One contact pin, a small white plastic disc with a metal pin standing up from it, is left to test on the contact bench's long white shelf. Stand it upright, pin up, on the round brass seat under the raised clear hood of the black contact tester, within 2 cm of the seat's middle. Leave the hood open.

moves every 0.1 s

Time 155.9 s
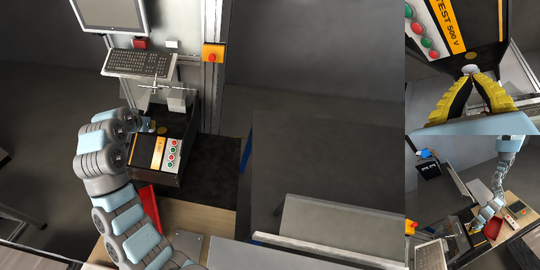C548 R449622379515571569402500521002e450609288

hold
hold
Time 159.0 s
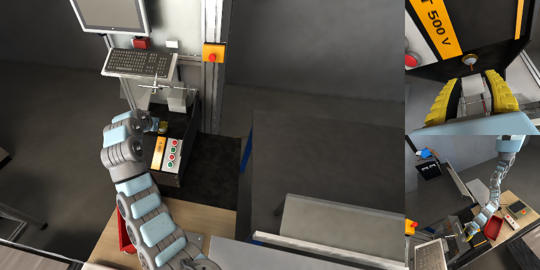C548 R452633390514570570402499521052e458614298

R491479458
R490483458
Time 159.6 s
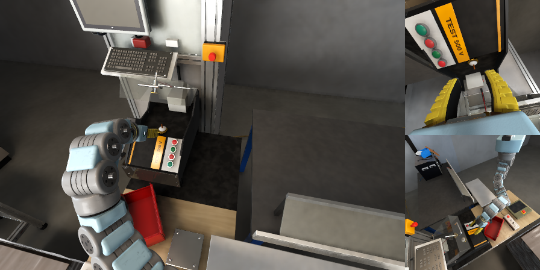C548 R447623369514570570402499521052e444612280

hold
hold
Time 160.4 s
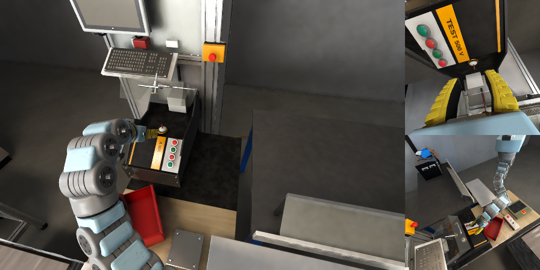C548 R447623369515571569402500522052e444612279

hold
hold
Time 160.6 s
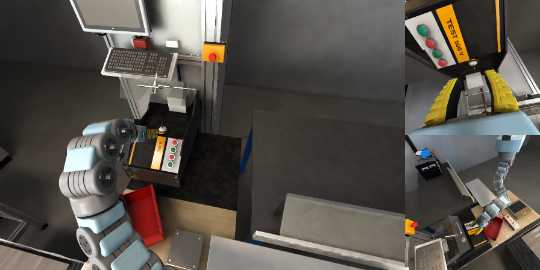C548 R447623369515571569402500522052e444612279

done
